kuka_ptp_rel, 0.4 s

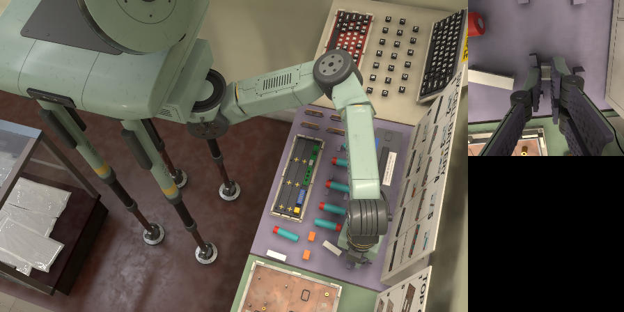R joints -22 113 86 94 67 92 -156, 680 -247 842, 1 0 -100, 99 -12 1, 9. Torso joints 496. Camera 655 -615 1991, -26 41 -87, 94 32 -12

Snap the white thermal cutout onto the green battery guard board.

PTP_REL {A1 -0.16, A2 1.29, A3 -1.62, A4 -1.38, A5 -1.36, A6 1.92, A7 2.42}
GRIP(0.1)
